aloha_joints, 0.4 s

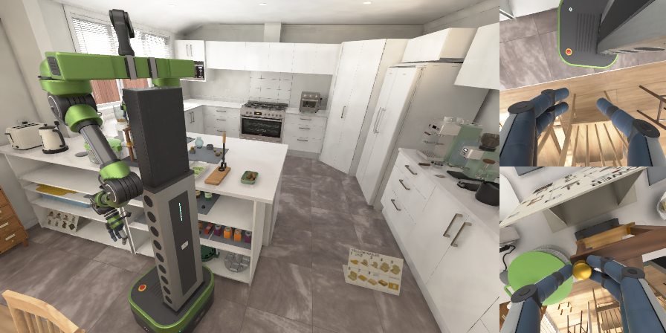R joints 14 50 72 10 -83 167, 757 -363 1225, 0 0 -100, -100 -4 0, 19, tips 0 -21 144, 12 14 146, -12 14 145. L joints -4 -51 116 3 -105 4, 37 219 840, 0 0 -100, -100 0 0, 40, tips 0 29 145, 12 -28 146, -12 -28 146. Torso joints 767. Base. Camera -915 584 1675, 44 -78 -44, -86 -51 4
[-0.077, -0.888, 2.020, 0.050, -1.829, 0.076, 0.31, 0.000, 0.029, 0.145, 0.012, -0.028, 0.146, -0.012, -0.028, 0.146, 0.237, 0.879, 1.252, 0.181, -1.455, 2.909, 0.15, 0.000, -0.021, 0.144, 0.012, 0.014, 0.146, -0.012, 0.014, 0.145, 0.767, 0.000, 0.000, 0.000]

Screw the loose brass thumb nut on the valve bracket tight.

[-0.074, -0.889, 2.021, 0.048, -1.829, 0.073, 0.32, 0.000, 0.029, 0.145, 0.012, -0.027, 0.147, -0.012, -0.027, 0.147, 0.295, 0.974, 1.059, 0.598, -1.639, 2.234, 0.20, 0.000, -0.025, 0.144, 0.012, 0.019, 0.146, -0.012, 0.018, 0.146, 0.767, 0.000, 0.000, 0.000]
